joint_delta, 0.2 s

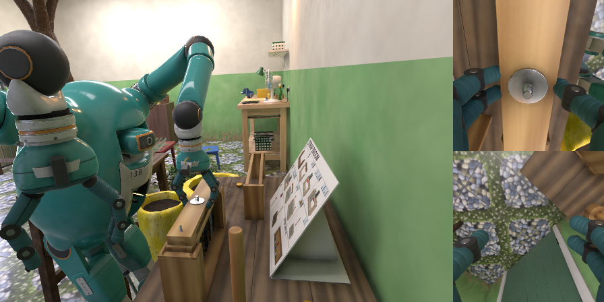R joints 80 124 -63 121 113 -84 -29, 310 -462 293, 0 0 -100, 68 74 0, 84, tips 0 -51 145, 12 50 147, -12 50 147. L joints 137 17 -110 97 -59 53 -88, 360 -106 179, 2 0 -100, -100 -5 -2, 49, tips 0 33 145, 12 -33 146, -12 -33 146. Torso joints 454. Base. Camera 589 -726 504, -21 94 -28, 98 20 -6

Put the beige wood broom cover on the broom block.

R500500500500500500500501t500500500i500500500m500501500 L500499499500499499500504t500503500i500496500m500496500
